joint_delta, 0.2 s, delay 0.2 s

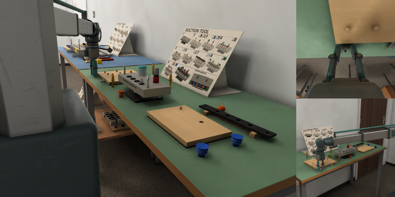R joints 25 85 238 238 0 -85 63, 897 -394 822, 0 0 -100, -100 -3 0, 31. Torso joints 638. Base. Camera -391 -135 1109, 86 -39 -32, -41 -91 2

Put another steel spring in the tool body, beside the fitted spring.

R500500500500500500500478
